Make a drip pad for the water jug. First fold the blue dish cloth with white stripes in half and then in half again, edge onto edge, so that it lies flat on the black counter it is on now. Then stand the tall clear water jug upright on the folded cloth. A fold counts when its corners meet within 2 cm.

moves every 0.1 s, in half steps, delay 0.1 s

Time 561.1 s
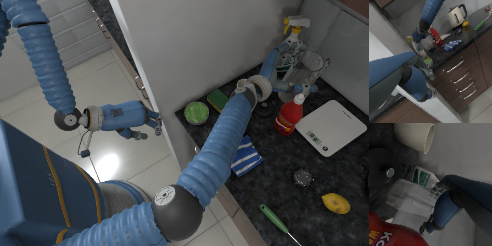C561 R594671394598519509491500600128t526498698i537651700m507651699r478653694e481619265 L444703355526596510410527466034t526455698i542395700m511396699r481436606e369569407

hold
hold
Rt500504500i500496500m500495500r500495500
hold
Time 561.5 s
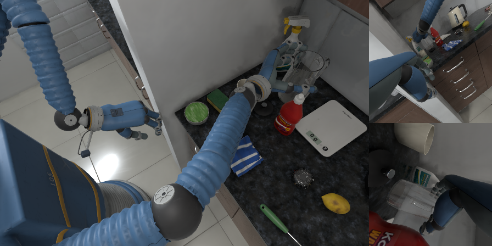C561 R594672393598520508492500600128t526498698i537651700m507651699r478653694e481619265 L444703355526596510410527466034t526455698i542395700m511396699r481436606e369569407

Ri500495500m500495500r500495500
Rt500503500i500495500m500495500r500495500
Rt500503500i500495500m500495500r500495500
Rt500503500i500495500m500495500r500495500
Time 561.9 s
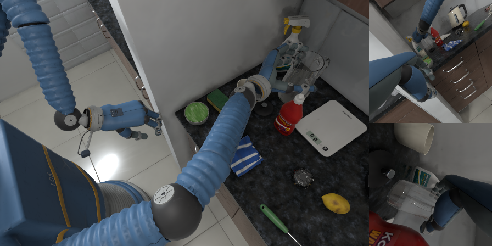C561 R594672393598520508492500600117t527502698i537646700m507645699r478647693e481619265 L444703355526596510410528466034t526455698i542395700m511396699r481436606e369569407

Rt500503500i500501500m500495500r500495500
Rt500503500m500495500r500495500
Rt500503500m500500501r499500500
Rt500503500m500501500r500501500
Rt500503500r500501500
Rt500503500
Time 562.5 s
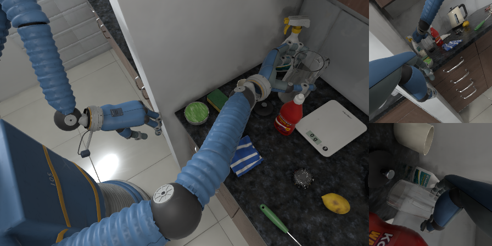C561 R594672394598520508492500600110t527508698i537645700m507641700r478642693e481619265 L444703355526596510410528466034t526455698i542395700m511396699r481436606e369569407

Rt500503500
Rt500503500
Rt500503500
Rt500503500
hold
Rt499503500
hold
Rt500502500
Rt500502500
Rt500502500
Rt500502500
